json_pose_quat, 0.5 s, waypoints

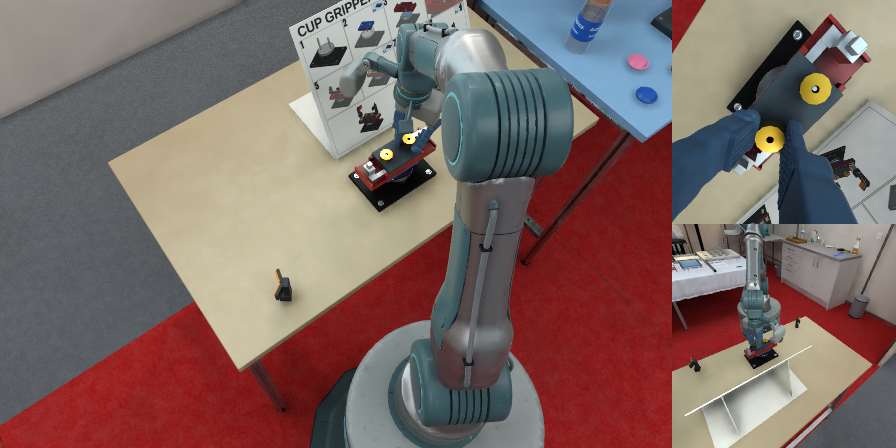R 507 -137 111, 2 1 -100, 76 64 2, 24. Base. Camera -38 217 991, 42 -16 -89, -36 -93 0
{"arm": {"position": [0.507, -0.137, 0.111], "rotation": [0.006, 0.422, 0.907, 0.008], "gripper": 0.024}, "base": [0.000, 0.000, 0.000]}

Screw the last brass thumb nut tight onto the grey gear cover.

{"arm": {"position": [0.507, -0.137, 0.109], "rotation": [0.006, 0.453, 0.891, 0.008], "gripper": 0.000}}
